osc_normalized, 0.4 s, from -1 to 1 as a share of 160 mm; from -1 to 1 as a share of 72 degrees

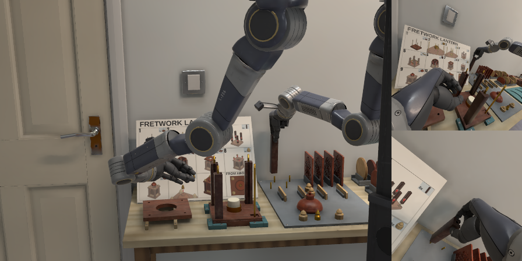R 621 -276 180, 25 -12 -96, 84 -46 28, 9, tips 15 30 124, 16 64 125, 6 44 63, -10 41 57, -22 41 51. L 502 167 146, -36 -79 -49, -83 51 -22, 11, tips 15 -34 124, 21 -60 126, 4 -60 125, -12 -60 122, -28 -62 109. Base. Camera -661 887 581, 82 -53 -21, -54 -84 -3

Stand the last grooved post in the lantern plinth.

[-0.233, 0.289, 0.242, -0.003, 0.006, 0.197, 1.00, 0.000, 0.027, -0.011, -0.001, -0.029, -0.012, 0.000, 0.000, 0.000, 0.002, 0.011, -0.006, 0.000, 0.000, 0.000, 0.000, 0.000, 0.000, 0.000, 0.000, 0.000, 0.78, 0.000, 0.000, 0.000, 0.000, 0.000, 0.000, 0.000, 0.000, 0.000, 0.000, 0.000, 0.000, 0.000, 0.000, 0.000, 0.000, 0.000, 0.000]
